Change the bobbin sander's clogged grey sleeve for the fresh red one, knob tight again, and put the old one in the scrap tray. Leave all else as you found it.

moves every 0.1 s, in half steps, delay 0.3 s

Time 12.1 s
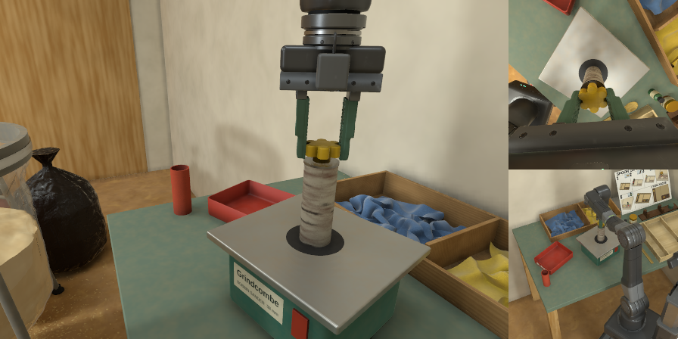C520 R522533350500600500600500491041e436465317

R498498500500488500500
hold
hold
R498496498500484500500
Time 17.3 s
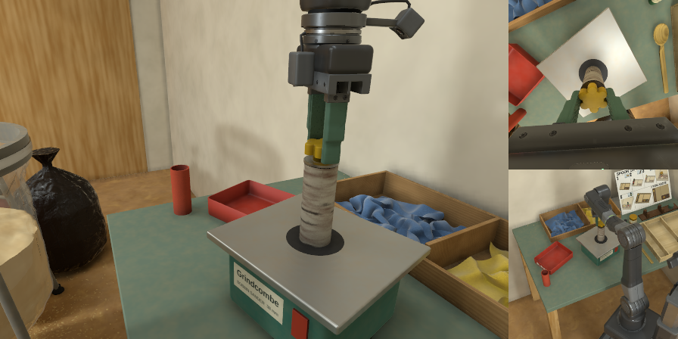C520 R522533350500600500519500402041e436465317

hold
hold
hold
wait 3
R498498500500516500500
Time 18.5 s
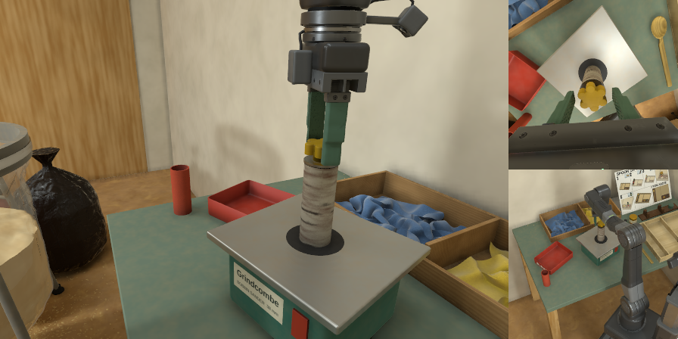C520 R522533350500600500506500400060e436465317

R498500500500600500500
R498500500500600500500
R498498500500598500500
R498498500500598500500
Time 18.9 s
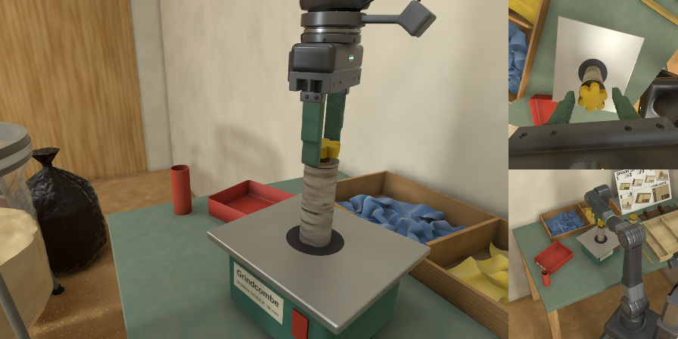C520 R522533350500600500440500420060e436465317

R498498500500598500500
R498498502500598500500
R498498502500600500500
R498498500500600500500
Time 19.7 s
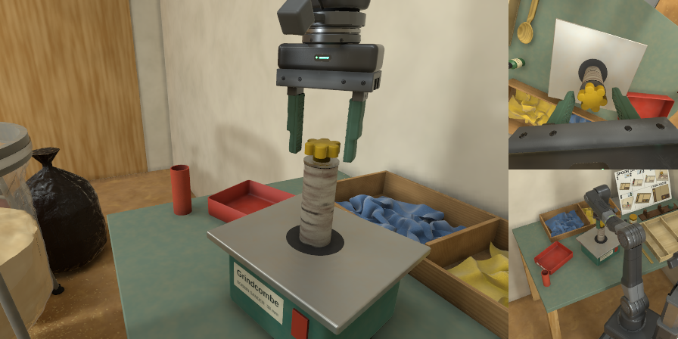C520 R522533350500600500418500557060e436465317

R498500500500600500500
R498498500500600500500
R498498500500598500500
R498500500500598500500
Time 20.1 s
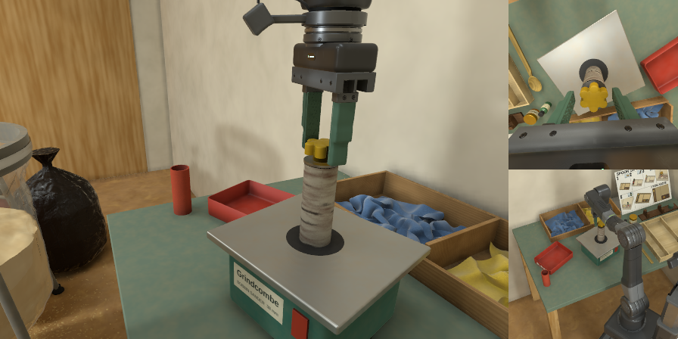C520 R522533350500600500479500598060e436465317

R498500500500598500500
R498500498500598500500
R498498498500600498500
R498498500500600498500
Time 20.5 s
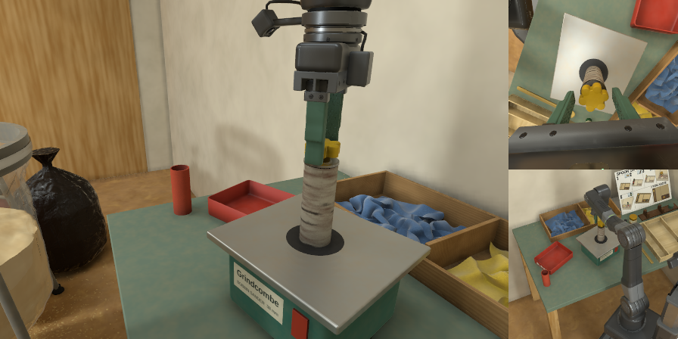C520 R522533350500600500553500585060e436465317

R498498500500598500500
R498500500500594500500
R498500500500572500500
R498500500500546500500
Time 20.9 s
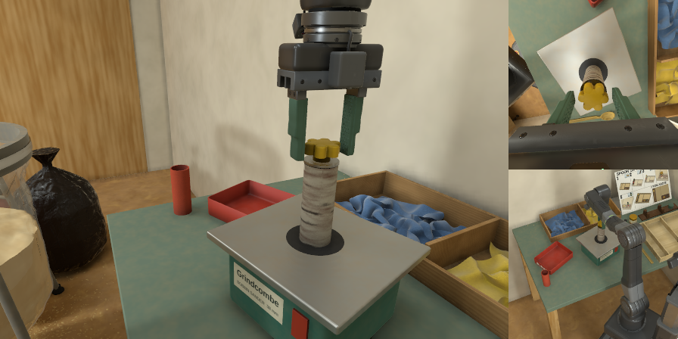C520 R522533350500600500597500524060e436465317

R498500500500522500500
hold
R498498500
R498498500500500498460
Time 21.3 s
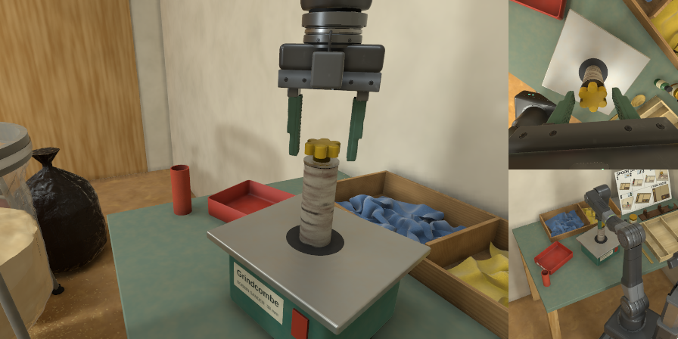C520 R522533350500600500595500470060e436465317

R498498500500500498460
R498498498500500500460
hold
R498500500500500500460
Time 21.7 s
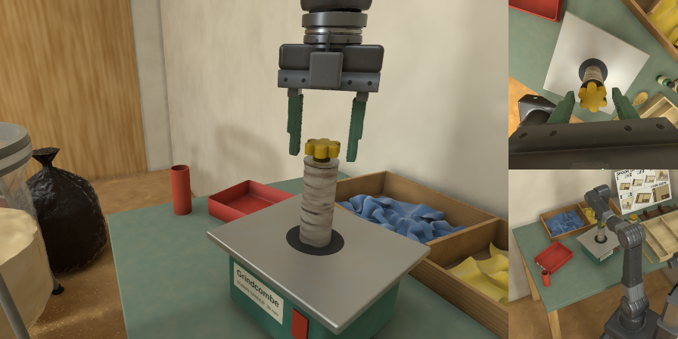C520 R522533350500600500594500467060e436465317

hold
hold
hold
hold
hold
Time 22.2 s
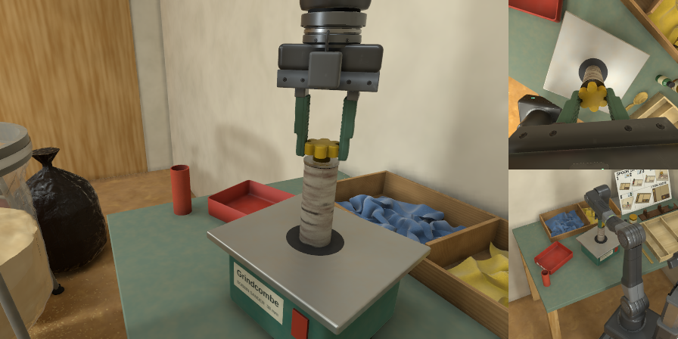C520 R522533350500600500594500467041e436465317

R500498500500484500500
R500496500500466500500
R500496500500448500500
R500496500500432500500
R500496500500426500500
R498498502500426500500
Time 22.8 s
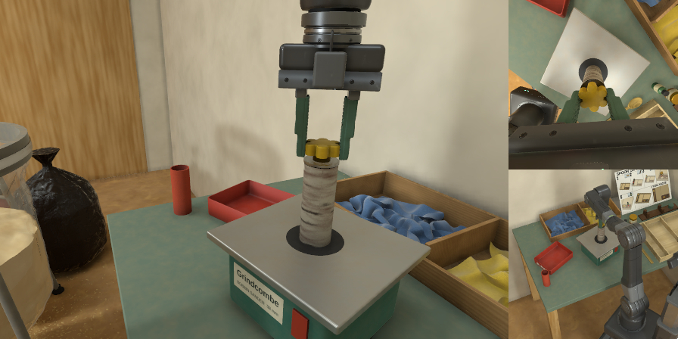C520 R522533350500600500599500484041e436465317

R498498502500426500500
R498498500500426500500
R498498500500426500500
R498498500500426500500
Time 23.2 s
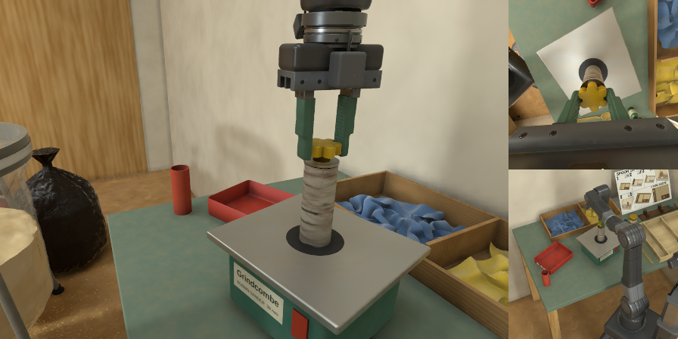C520 R522533350500600500592500539041e436465317

R498496500500426500500
R496496500500426500500
R496496500500426500500
R496496500500426500500
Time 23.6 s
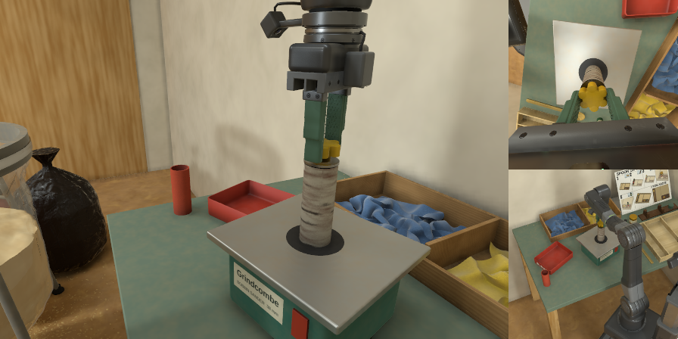C520 R522533350500600500556500583041e436465317

R496496500500426500500
R496494498500426500500
R496494498500426500500
R496496498500426500500
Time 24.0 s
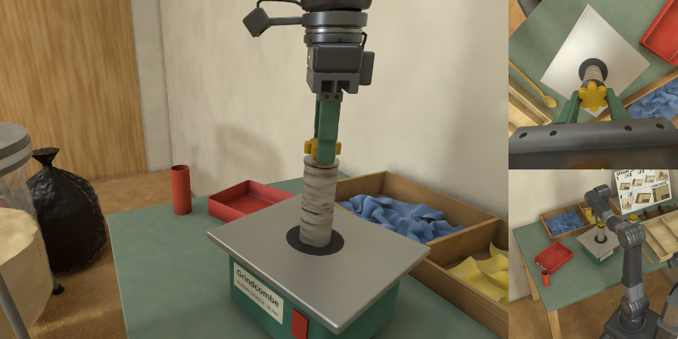C520 R522533350500600500502500600041e436465317

R496496498500426500500
R496496498500426500500
R498496498500426500500
R498496498500428500500
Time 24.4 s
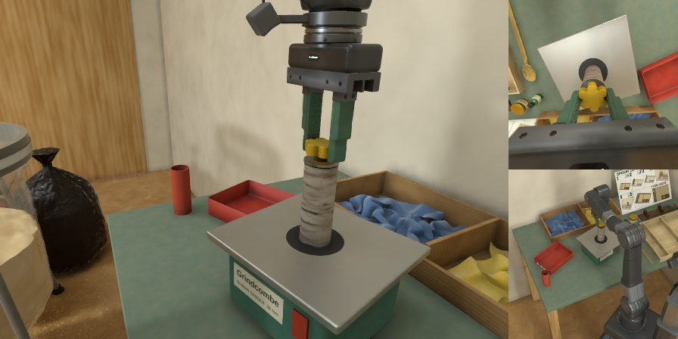C520 R522533350500600500448500585041e436465317

R498496498500442500500
R498494496500460500500
R498494496500478500500
hold
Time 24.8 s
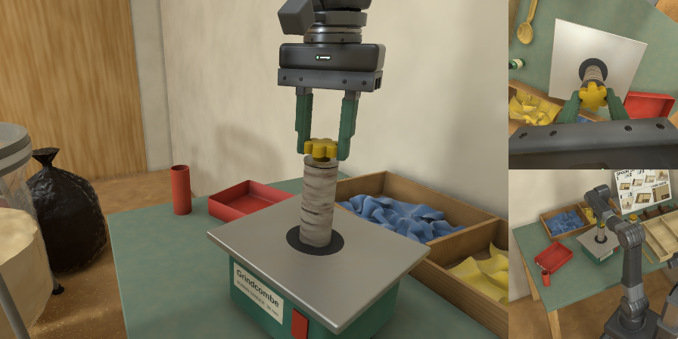C520 R522533350500600501411500545041e436465317

hold
R498494496500486500500
R498494496500468500500
R496494496500452500500
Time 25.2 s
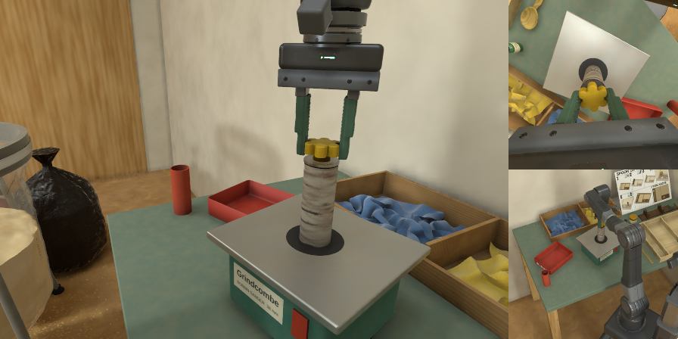C520 R522533350500600501405500532041e436465317

R496494496500440500500
R496494496498434500500
R498494498498434500500
R498494496500434500500
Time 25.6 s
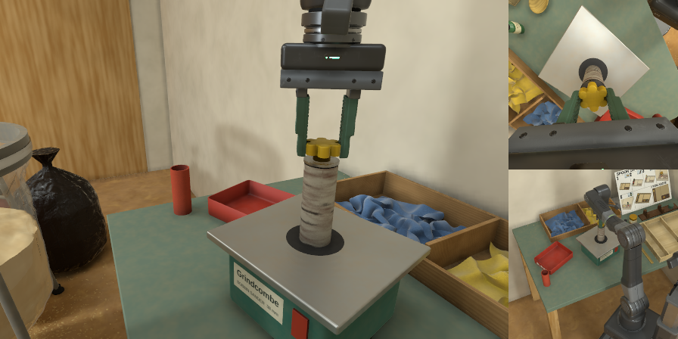C520 R522533350500600501400500504041e436465317

R498494496500432500500
R500494496498432500500
R500494496500434498500
R500494496500434498500
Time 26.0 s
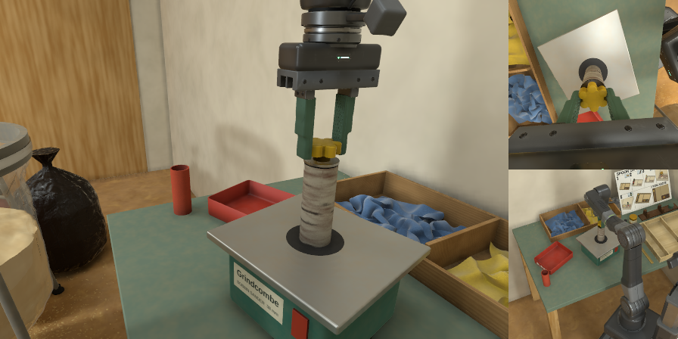C520 R522533350499600500411500454041e436465317

R502494496500432500500
R502494496500432498500
R502494496500434498500
R500494498500434498500
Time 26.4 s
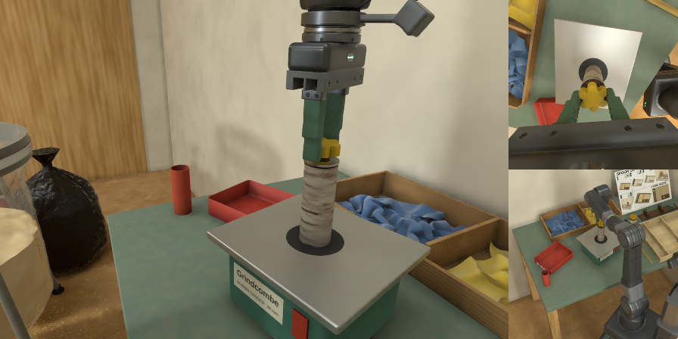C520 R522533350499600500446500416041e436465317

R500494498500436498500
R502494498500446498500
R502494498500460498500
R502494498500478498500
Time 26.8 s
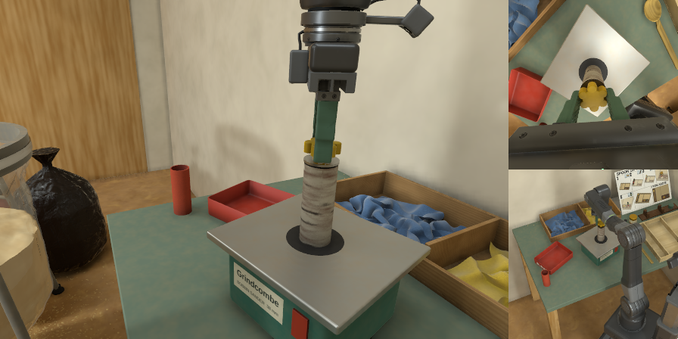C520 R522533350499600500494500400041e436465317

hold
hold
R502496500500502498518
R502500500
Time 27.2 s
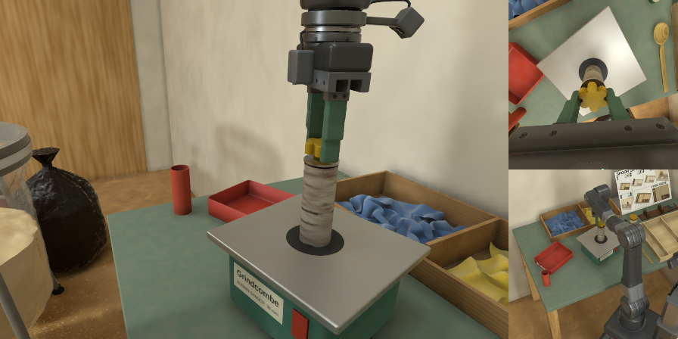C520 R522533350499600500520500402041e436465317

hold
hold
hold
hold
R498498500500516500500
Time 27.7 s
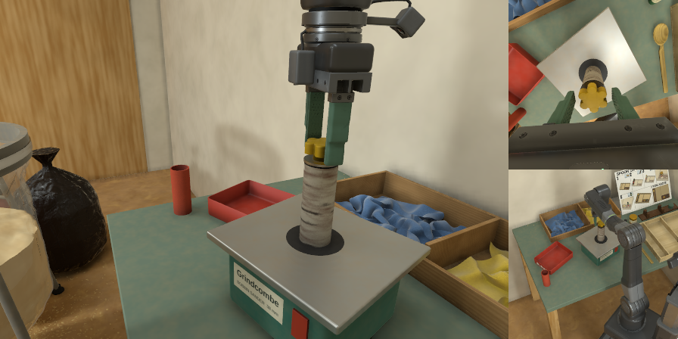C520 R522533350500600500519500402059e436465317

R498498500500536500500
R498498500500562500500
R496498500500586500500
R498498500500596500500
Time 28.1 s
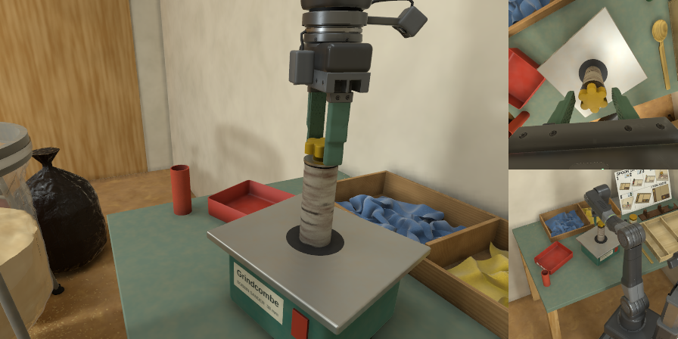C520 R522533350500600500510500401059e436465317

R498498500500598500500
R498498500500600500500
R498500500500600500500
R498500500500598500500
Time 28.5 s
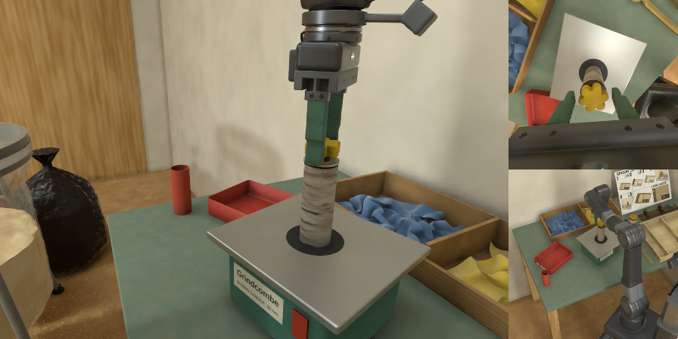C520 R522533350500600500448500415059e436465317

R498500498500598500500
R498498498500598500500
R498498500500598500500
R498498500500600500500
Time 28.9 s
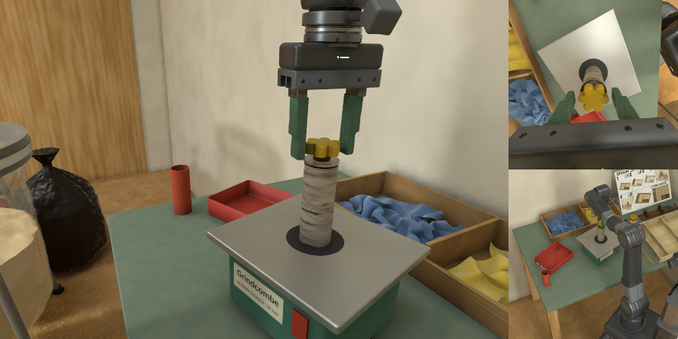C520 R522533350500600500403500475059e436465317

R498498500500600500500
R498498500500598500500
R498498500500598500500
R498498500500598500500
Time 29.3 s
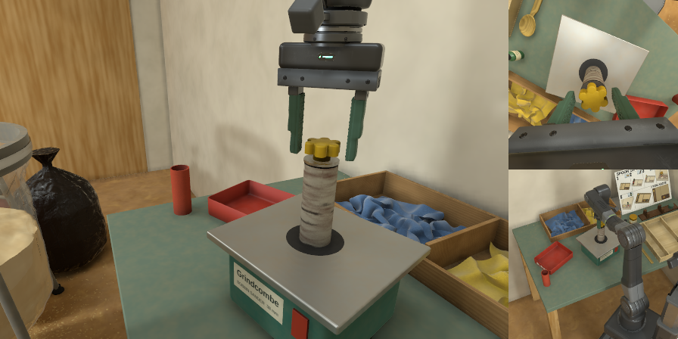C520 R522533350500600500413500549059e436465317

R498498500500598500500
R498500500500600500500
R498500500500600500500
R498500500500598500500
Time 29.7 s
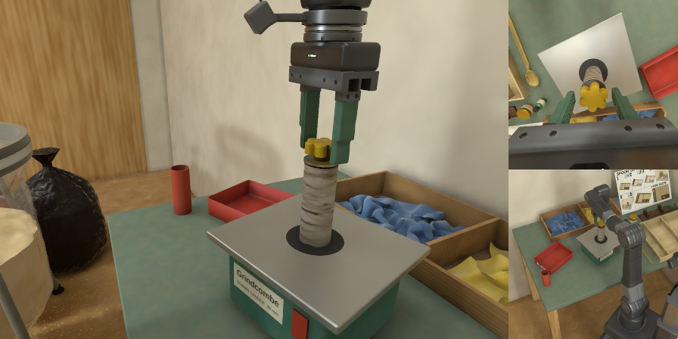C520 R522533350500600500470500595059e436465317

R498498500500598500500
R498498500500598500500
R498500500500598500500
R498500498500600500500
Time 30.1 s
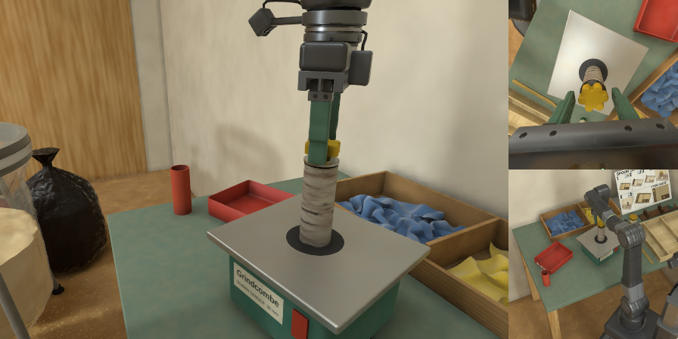C520 R522533350500600500544500590059e436465317

R498500498500600500500
R498498500500598498500
R496498500500594498500
R496498500500572500500
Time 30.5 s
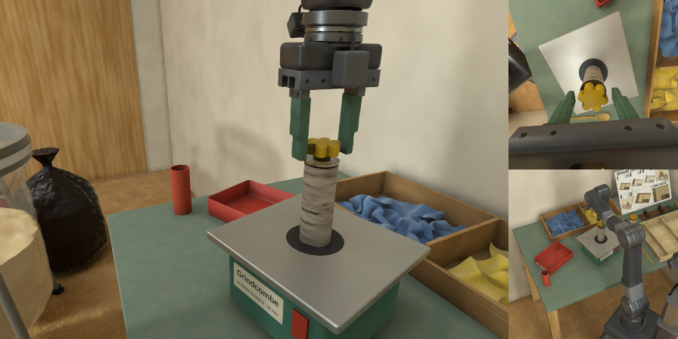C520 R522533350500600500594500534059e436465317

R498498500500546500500
R498498500500522500500
hold
hold
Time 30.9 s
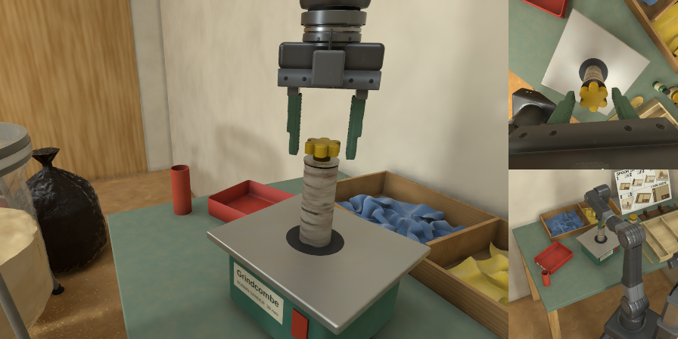C520 R522533350500600500596500473059e436465317

R500500500500500500493
hold
hold
R498498500
hold
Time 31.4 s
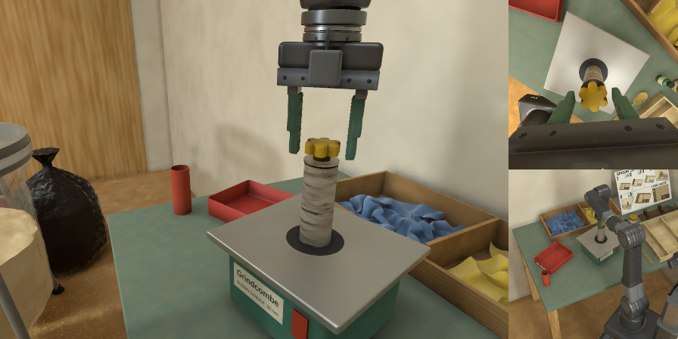C520 R522533350500600500594500467059e436465317

hold
R498498500500500500460
R498498500500500500460
R498498500500500498490
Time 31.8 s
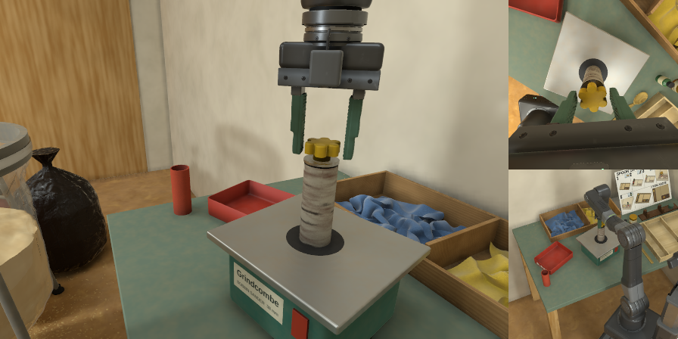C520 R522533350500600500594500467052e436465317

R498498500500500498490
R498498500500500500490
hold
hold
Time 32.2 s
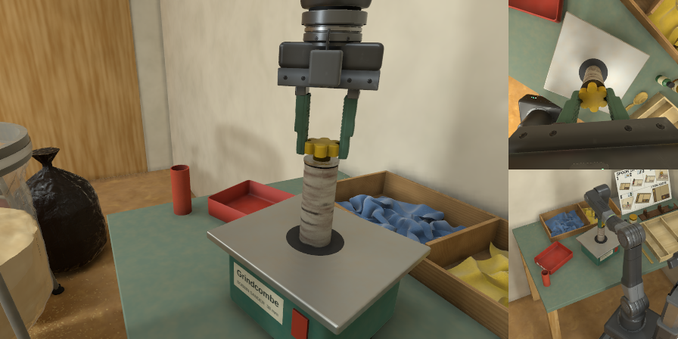C520 R522533350500600500594500467041e436465317

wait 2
R500498500500484500500
R500496502500466500500
R500496502500446500500
R498496502500432500500
R498496502500426500500
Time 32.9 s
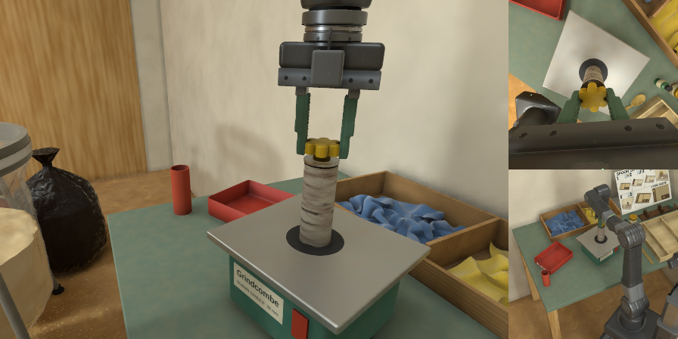C520 R522533350500600500597500475041e436465317

R500498502500422500500
R500496502500422500500
R500496502500424500500
R500496502500424500500
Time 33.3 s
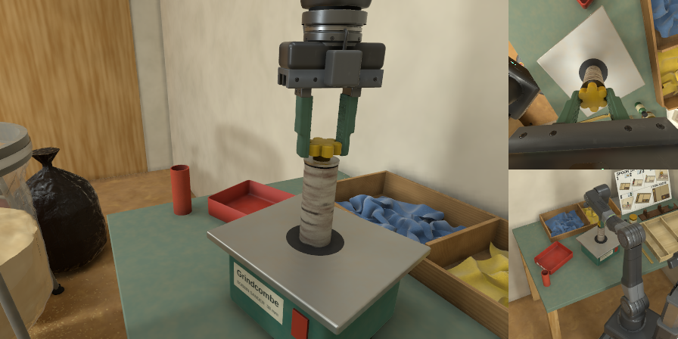C520 R522533350500600500596500526041e436465317

R500498500500424500500
R500498500500422500500
R498498500500422500500
R500496500500424500500
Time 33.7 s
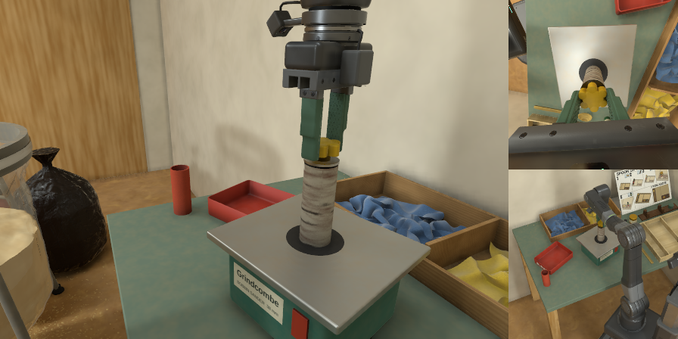C520 R522533350500600500566500575041e436465317

R500496500500424500500
R500496500500424500500
R500496500500424500500
R500496500500424500500
